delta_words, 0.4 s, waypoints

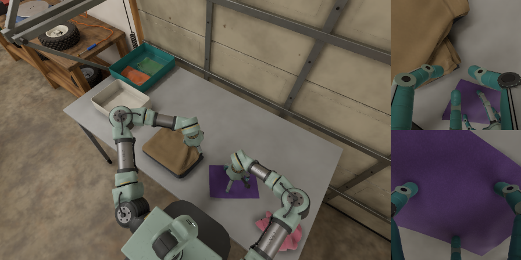R 197 1124 439, 0 100 0, -100 0 0, 126, tips 0 -71 147, 62 35 146, -62 36 146. L 2 997 580, 12 98 17, 57 -21 79, 44, tips 0 30 147, 26 -15 147, -26 -15 146. Base. Camera 1959, 0 83 56, 100 0 0

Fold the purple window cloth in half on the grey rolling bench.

R left 9 down 2 near 12 ccw 14 close 2t500500500i499500501m503500501 L right 0 close 1t500501500i500499500m500500500 B500500500
